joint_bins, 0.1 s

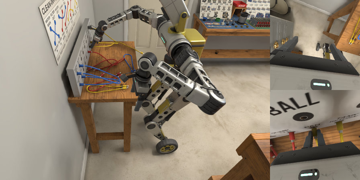R joints 90 63 -106 82 76 -47 32, 578 -417 851, 52 -4 -85, -8 -100 0, 16. L joints 117 91 -94 124 -83 100 -146, 336 380 1012, 20 0 -98, 0 -100 0, 110. Torso joints 355. Base. Camera 442 920 1590, -14 -71 -69, -99 15 4

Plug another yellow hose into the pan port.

130 128 125 128 129 129 128 1 128 128 128 128 128 128 128 255 128 128 128 128
